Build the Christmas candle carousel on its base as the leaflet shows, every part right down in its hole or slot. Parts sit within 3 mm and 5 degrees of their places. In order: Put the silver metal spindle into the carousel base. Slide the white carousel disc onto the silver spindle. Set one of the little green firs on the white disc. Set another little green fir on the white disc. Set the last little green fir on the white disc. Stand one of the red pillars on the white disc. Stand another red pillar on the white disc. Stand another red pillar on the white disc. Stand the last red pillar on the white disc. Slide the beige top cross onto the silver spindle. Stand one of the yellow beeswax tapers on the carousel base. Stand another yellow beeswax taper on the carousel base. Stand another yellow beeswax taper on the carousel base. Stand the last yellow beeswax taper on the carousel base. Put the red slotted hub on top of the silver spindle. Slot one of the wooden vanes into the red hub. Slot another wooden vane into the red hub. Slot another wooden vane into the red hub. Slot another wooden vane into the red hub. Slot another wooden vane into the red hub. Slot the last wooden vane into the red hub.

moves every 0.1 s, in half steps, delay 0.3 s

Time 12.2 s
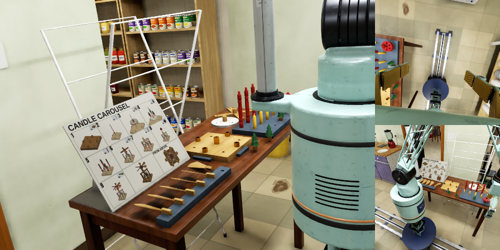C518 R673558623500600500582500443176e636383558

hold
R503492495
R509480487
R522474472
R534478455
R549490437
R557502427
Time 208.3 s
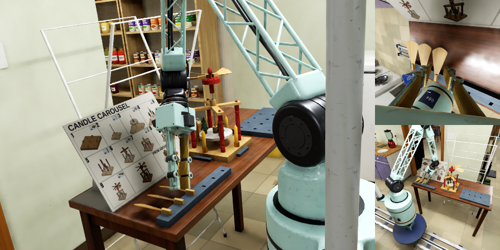C518 R475630516496586449553545572039e498445530

R500500500500500500500
hold
hold
hold
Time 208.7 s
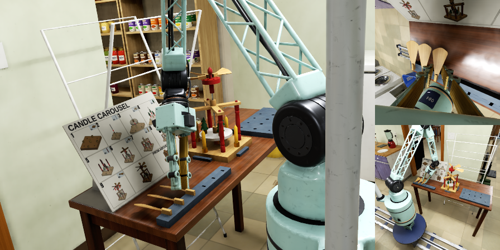C518 R475630516496586448553546572030e498445530

hold
R500482500
R500462500
R500442502500494500500
R502428508498486500500
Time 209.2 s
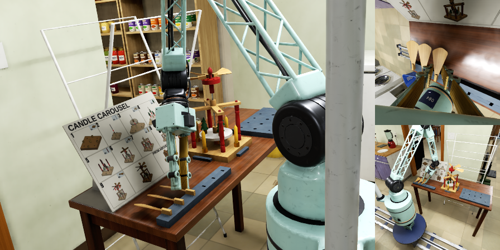C518 R475630516496585448553546571030e498445530

R507414519498476500500
R512404532498466500500
R516404539496462499500
R515410544495460497500
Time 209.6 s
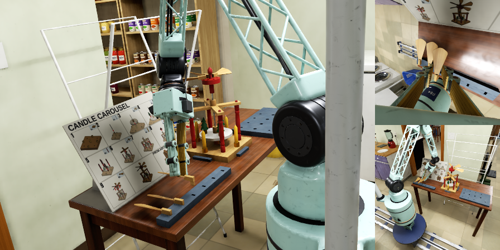C518 R475616517499586449548545575030e503437521

R514416548495460497500
R514420548497460497500
R514424550497460497500
R514428550497460497500
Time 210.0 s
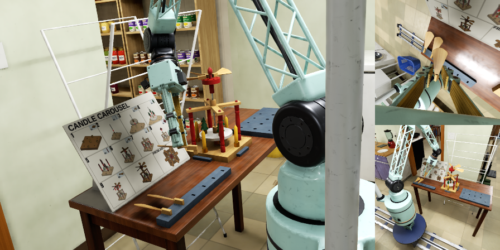C518 R478593527513586450522546586030e509428509

R515430554497460497500
R513432554500460498500
R514434558499460496500
R516438558499460496500
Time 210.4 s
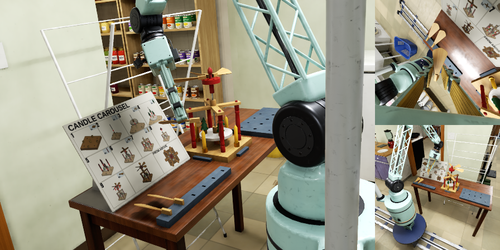C518 R482577538526586456497547588030e510426505

R517442564499460496500
R518442566500460498500
R517446572500460498500
R520450575500460498500
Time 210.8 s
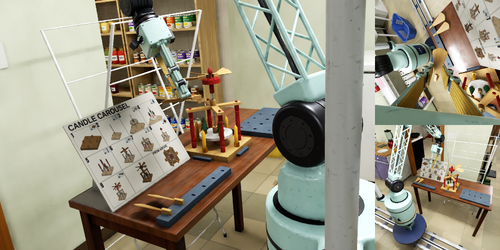C518 R485563551538586465471547583030e511425502

R524458583501458498500
R527464588501458498500
R531478595503460497500
R535494596503462497500
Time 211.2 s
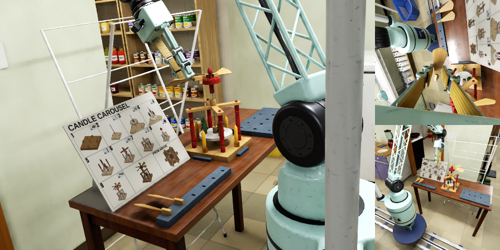C518 R489552567545586476448548571030e512425503

R535512584503468497500
R528524567503474497500
R518532541504482499500
R508532517504488499500
